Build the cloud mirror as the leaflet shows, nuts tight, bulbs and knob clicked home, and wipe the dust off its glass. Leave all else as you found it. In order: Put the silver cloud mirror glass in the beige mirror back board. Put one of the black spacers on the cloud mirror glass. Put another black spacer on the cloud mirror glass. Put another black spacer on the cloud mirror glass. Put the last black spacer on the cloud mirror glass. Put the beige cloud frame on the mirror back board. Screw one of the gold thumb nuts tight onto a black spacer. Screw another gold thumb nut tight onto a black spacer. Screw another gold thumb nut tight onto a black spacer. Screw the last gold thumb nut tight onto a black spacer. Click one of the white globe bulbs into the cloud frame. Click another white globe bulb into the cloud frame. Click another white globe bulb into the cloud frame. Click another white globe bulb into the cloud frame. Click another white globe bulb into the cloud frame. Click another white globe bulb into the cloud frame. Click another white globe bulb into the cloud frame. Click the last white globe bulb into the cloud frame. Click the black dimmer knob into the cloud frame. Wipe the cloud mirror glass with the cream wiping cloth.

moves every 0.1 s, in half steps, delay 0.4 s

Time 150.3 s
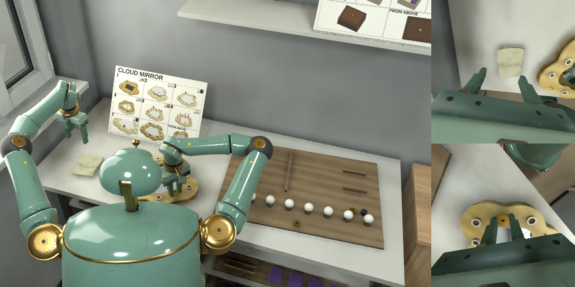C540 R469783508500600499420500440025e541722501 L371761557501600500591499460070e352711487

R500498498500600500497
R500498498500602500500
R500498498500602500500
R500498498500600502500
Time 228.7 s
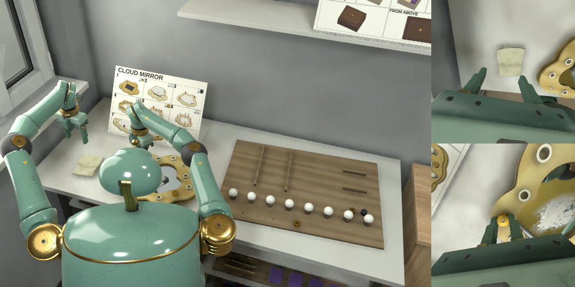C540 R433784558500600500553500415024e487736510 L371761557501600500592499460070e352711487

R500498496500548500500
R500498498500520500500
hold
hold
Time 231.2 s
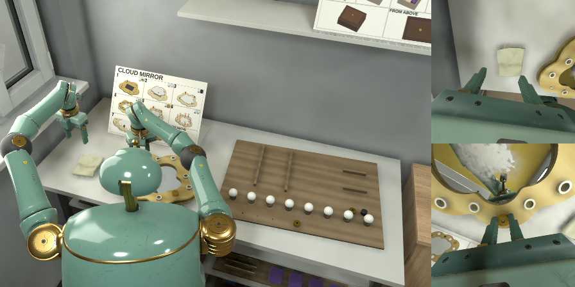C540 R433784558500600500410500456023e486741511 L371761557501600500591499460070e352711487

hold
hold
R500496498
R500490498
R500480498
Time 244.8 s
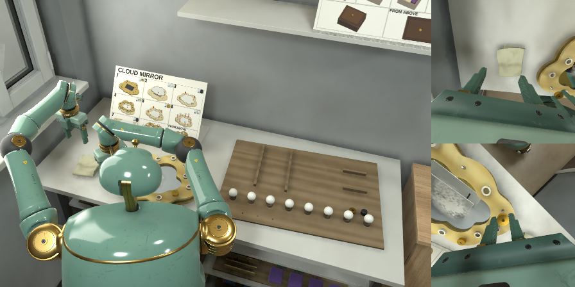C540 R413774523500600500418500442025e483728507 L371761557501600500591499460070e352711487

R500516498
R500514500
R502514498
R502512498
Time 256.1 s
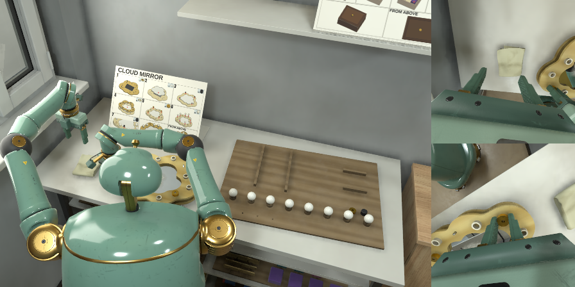C540 R413783522500600500423500564023e484726507 L371761557501600500591499460070e352711487

R500500498500604500500
R500500498500604500500
R500500498500604500500
R500500498500604500500
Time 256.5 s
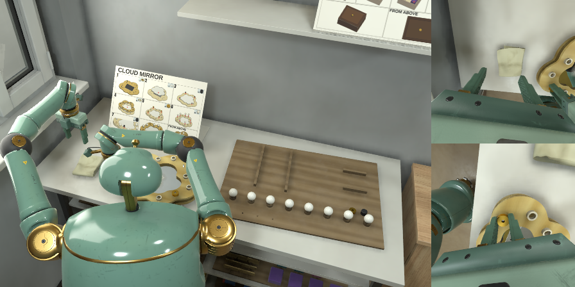C540 R413783522500600500491500600023e484728508 L371760557501600500592499460070e352711487

R500500498500604500500
R500500498500604500500
R500500498500604500500e498520504
R500500498500604500500
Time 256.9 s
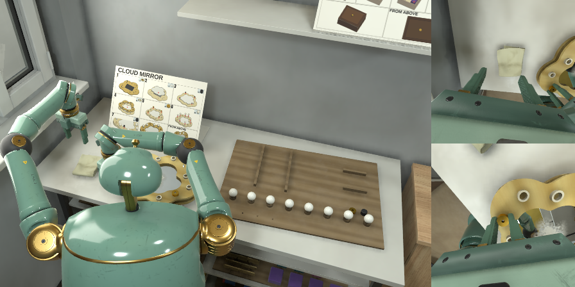C540 R413783522500600500565500576023e484731508 L371761557501600500591499460070e352711487

R500500498500604500500
R500500498500604498500
R500500498500604498500
R500500498500604500500
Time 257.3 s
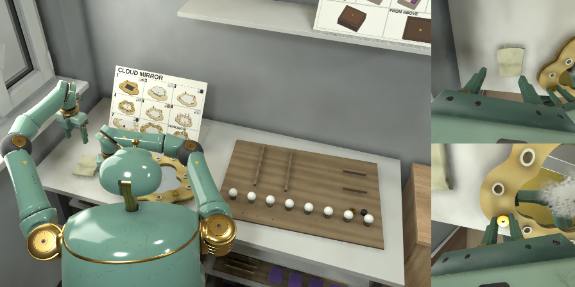C540 R413783522500600500600500507023e484734509 L371761557501600500591499460070e352711487

R500500498500604500500e496524502
R500500498500602500500
R500500498500602500500
R500500498500604500500
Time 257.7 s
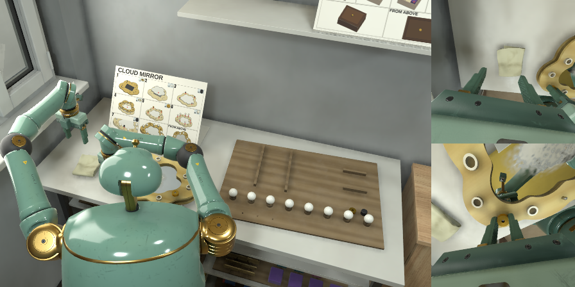C540 R413783522500600500575500434023e483737509 L371761557501600500591499460070e352711487

R500500498500604500500
R500500498500592500500
R500500498500572500500
R500500498500546500500
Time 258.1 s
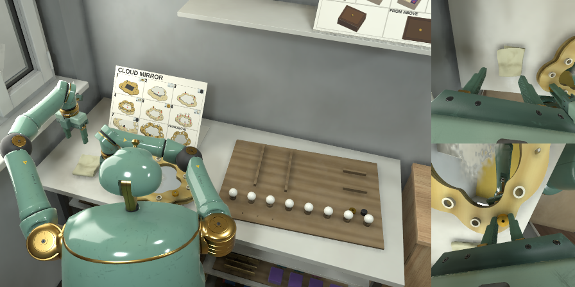C540 R413783522500600500506500400023e483741510 L371761557501600500592499460070e352711487

hold
hold
R500500498500500500500
hold
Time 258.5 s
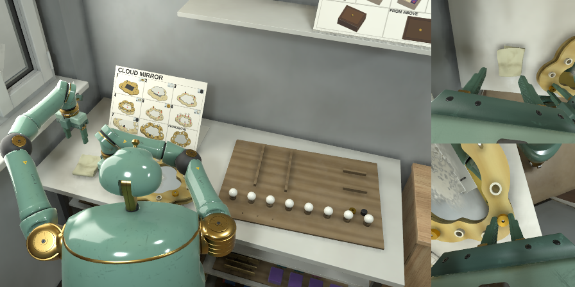C540 R413783522500600500444500417023e482745510 L371761557501600500591499460070e352711487

hold
R500500498500500500515
R500500498500500500510
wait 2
R502498500500488500500
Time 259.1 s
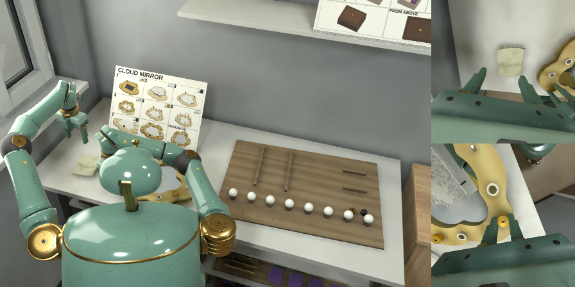C540 R413783522500600500443500418023e482745510 L371761557501600500591499460070e352711487

R500498500500466500500
R500498500500440500500
R500498498500416500500e502490502
R502498498500402500500
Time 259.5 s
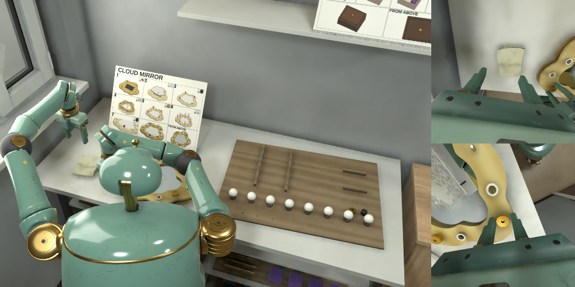C540 R413783522500600500444500417033e482745510 L371761557501600500591499460070e352711487

R502498500500398500500
R500498498500396500500
R500498498500396500500
R500498498500396500500
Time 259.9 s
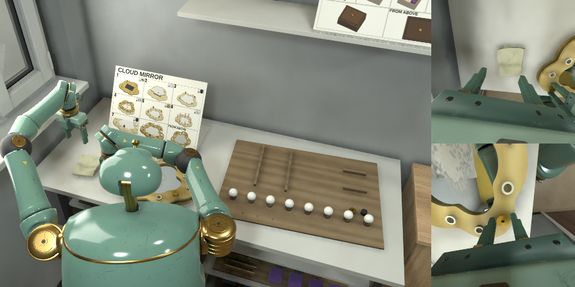C540 R413783522500600500492500400033e482743510 L371761557501600500591499460070e352711487

R500498498500396500500
R502498498500396500500
R502498500500396500500
R500498500500398502500e502492498
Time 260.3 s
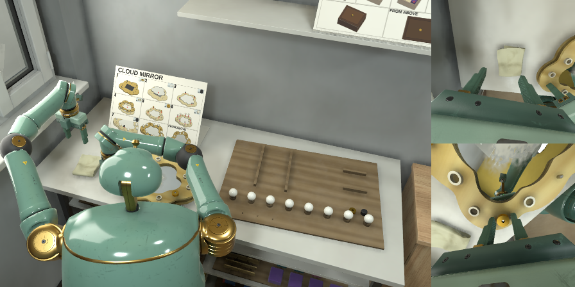C540 R413783522501600500565500424033e483739510 L371761557501600500591499460070e352711487

R500500500498398500500
R500500498500396500500
R500500498500396500500
R500498500500396500500
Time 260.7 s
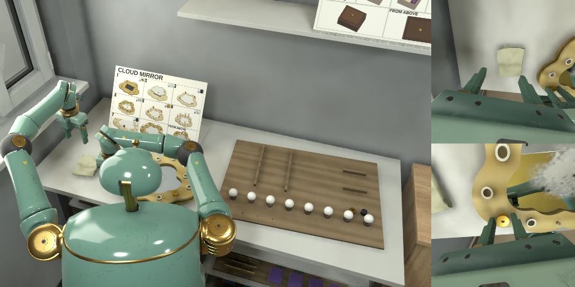C540 R413783522501600500600499493033e484734509 L371761557501600500591499460070e352711487

R500496498500396502500
R502498498498396500500
R502498500500396500500e500494500
R500498498500398500500
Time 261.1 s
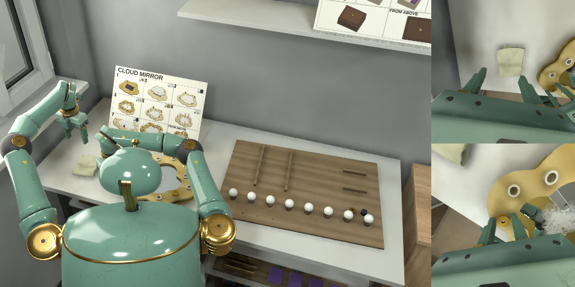C540 R413783522501600500575500566033e484732508 L371761557501600500591499460070e352711487

R500498498500398500500
R500498498500396500500
R500500498498396500500
R500500500498396500500
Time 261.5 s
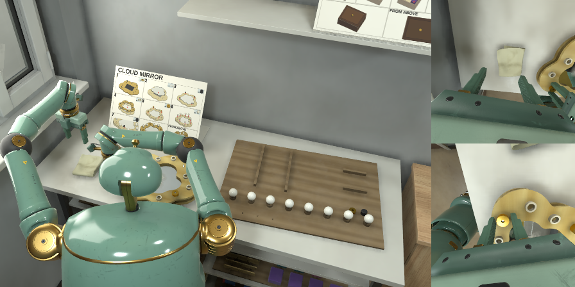C540 R413783522500600500506500600033e484729508 L371761557501600500592499460070e352711487

R500498500500396500500
R500496498500396500500
R502498498500396500500
R502500498500396500500
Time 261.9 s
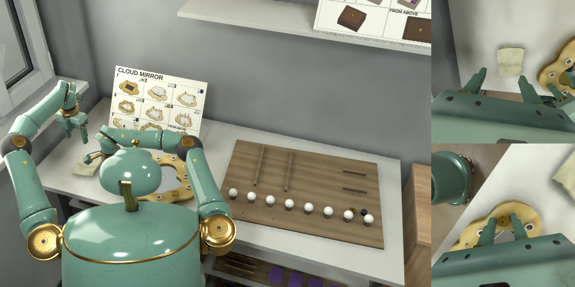C540 R413783522501600500433501574033e483727507 L371761557501600500591499460070e352711487

R500498498500396500500
R500498498498408500500
R500498500498430500500
R500498500500456500500e500504502
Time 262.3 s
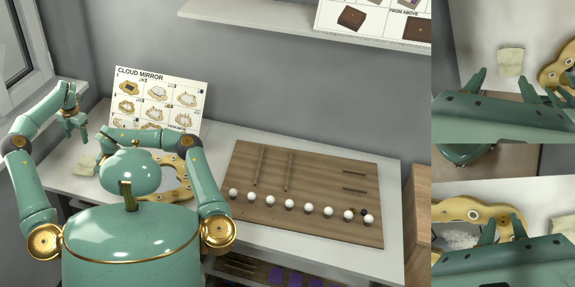C540 R413783522500600500400500494033e483724506 L371761557501600500591499460070e352711487

hold
R500500498500496500500
hold
R502498498500500500495
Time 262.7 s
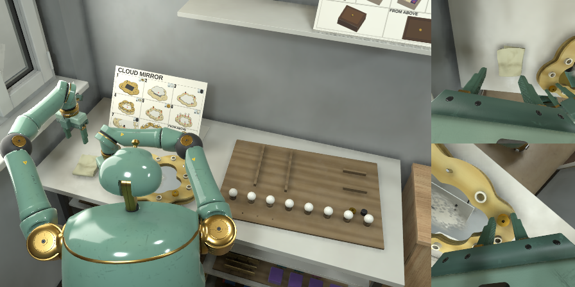C540 R413783522500600500416500446033e483723506 L371761557501600500591499460070e352711487

hold
hold
hold
R500498498500500500472
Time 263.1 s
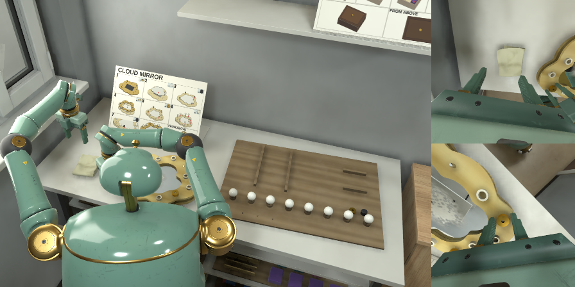C540 R413783522500600500419500442033e483724506 L371760557501600500591499460070e352711487

hold
hold
hold
hold
hold
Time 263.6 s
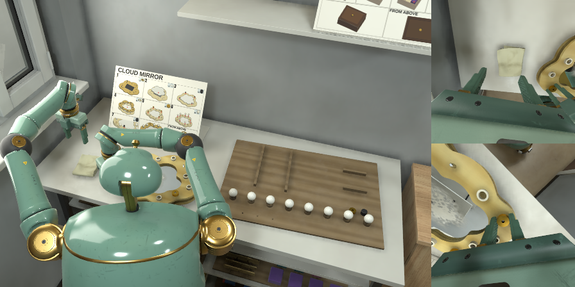C540 R413783522500600500419500442025e483724506 L371761557501600500591499460070e352711487

R500498498500512500500
R500498498500534500500
R500498498500560500500
R500498498502584500500
R500498498502598500500
R500498498500604500500
R500500498500604500500
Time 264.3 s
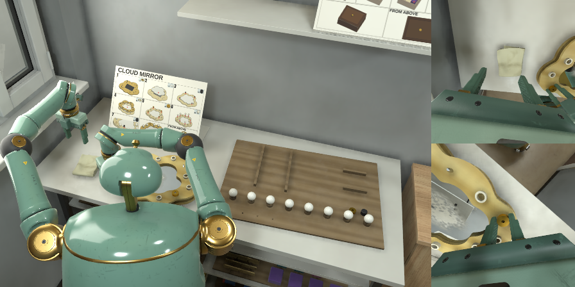C540 R413783522500600499412500452025e483724506 L371761557501600500591499460070e352711487

R500500498500604500500
R500500498500604500500e500514504
R500500498500604500500
R500500498500604500500
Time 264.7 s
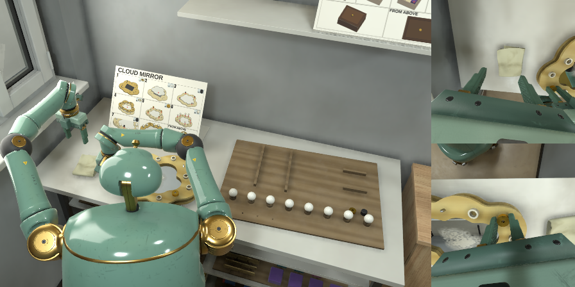C540 R413783522500600500402500520025e484725507 L371761557501600500591499460070e352711487

R500500500500604500500
R500500498500604500500
R500500498500604500500
R500500498500604500500
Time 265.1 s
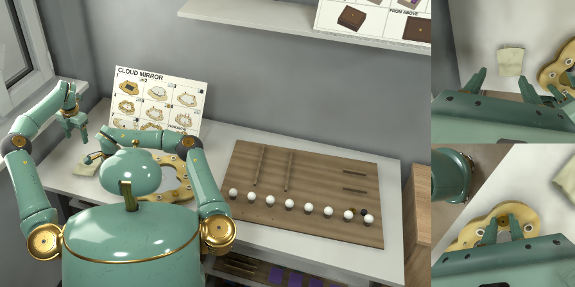C540 R413783522500600500445500584025e484727507 L371761557501600500592499460070e352711487

R500500498500602500500e500518504
R500500498500604500500
R500500498500604500500
R500500498500604500500
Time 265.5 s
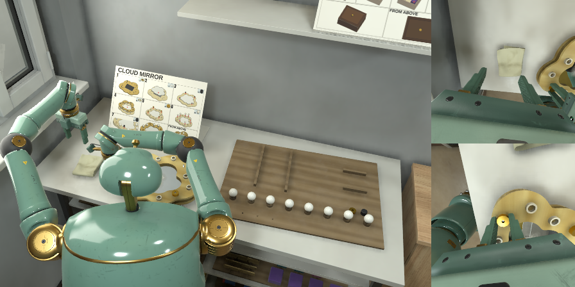C540 R413783522500600500531500595025e484729508 L371761557501600500591499460070e352711487

R500500498500604500500
R500500498500604500500
R500500498500604500500
R500500498500602500500e496522504
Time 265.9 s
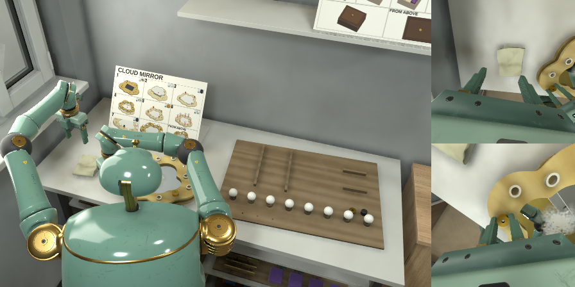C540 R413783522500600500584500553025e484732509 L371761557501600500592499460070e352711487

R500500498500604498500
R500500498500604500500
R500500498500604500500
R500500498500604500500
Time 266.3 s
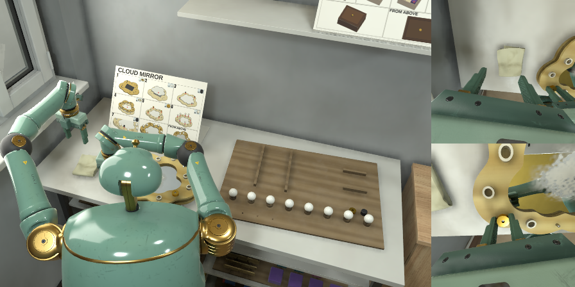C540 R413783522500600500597500478025e484735509 L371761557501600500591499460070e352711487

R500500498500604500500
R500500498500604500500
R500500498500602500500e494526500
R500500498500592500500
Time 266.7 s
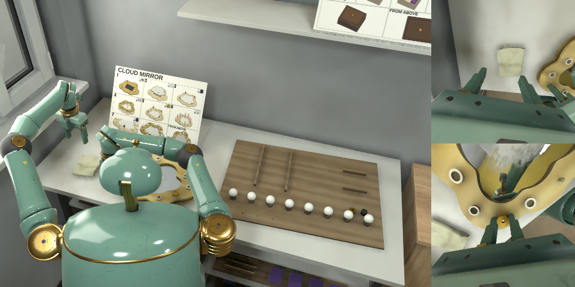C540 R413783522500600500544500410025e483740510 L371761557501600500591499460070e352711487

R500500498500572500500
R500500498500546500500
hold
R500500498500504500500
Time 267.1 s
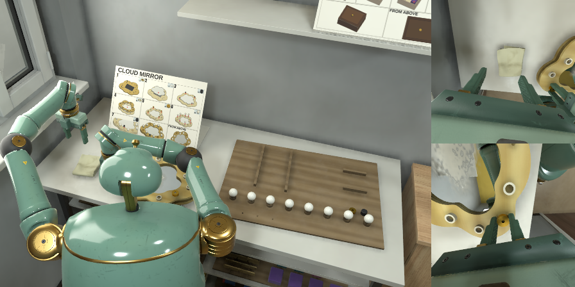C540 R413783522500600500477500403025e483743510 L371761557501600500592499460070e352711487

hold
hold
hold
R500500498500498500515
